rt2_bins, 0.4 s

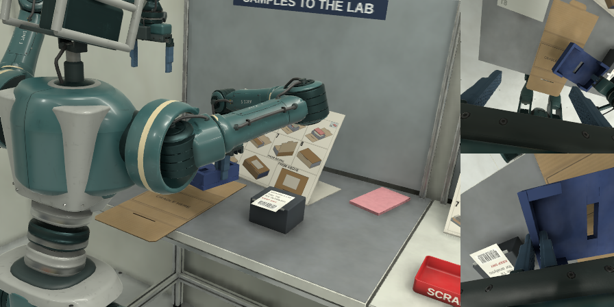R 429 -135 134, -1 -1 -100, 30 95 -1, 10. L 477 139 392, 0 0 -100, 0 -100 0, 110. Base. Camera -711 -726 665, 84 42 -34, 46 -88 6

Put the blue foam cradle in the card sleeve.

0 127 166 111 129 128 164 234 128 128 128 128 128 128 0 128 128 128
